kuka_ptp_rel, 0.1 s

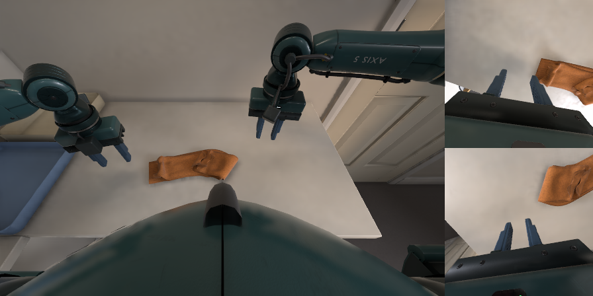R joints 100 37 -96 111 -83 87 -98, 412 -116 926, 1 0 -100, 14 99 0, 28. L joints 78 71 -78 126 87 -92 69, 357 283 887, 0 -1 -100, 26 -97 1, 50. Torso joints 330. Base. Head 0 52. Camera 105 0 1252, 62 0 -78, 0 -100 0

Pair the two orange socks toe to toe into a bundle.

R: PTP_REL {A1 -0.05, A2 2.14, A3 -0.06, A4 1.19, A5 -0.26, A6 0.11, A7 -0.92}
L: PTP_REL {A1 -0.26, A2 -1.96, A3 -0.07, A4 -0.07, A5 -0.42, A6 0.02, A7 1.80}
